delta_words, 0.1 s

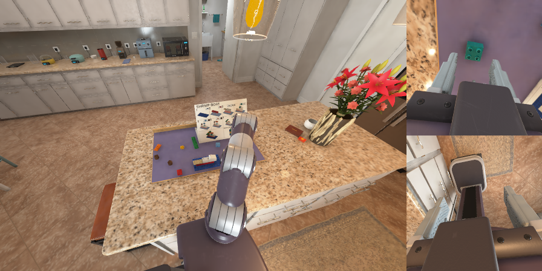R 406 523 -101, 0 100 0, 24 0 -97, 94. L 220 746 595, 0 100 0, -21 0 98, 55. Base. Head 76 45. Camera 1743, 0 71 71, 100 0 0

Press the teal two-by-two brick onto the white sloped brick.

R right 0 L down 18 near 2 tipaway 0 close 9 B500500500
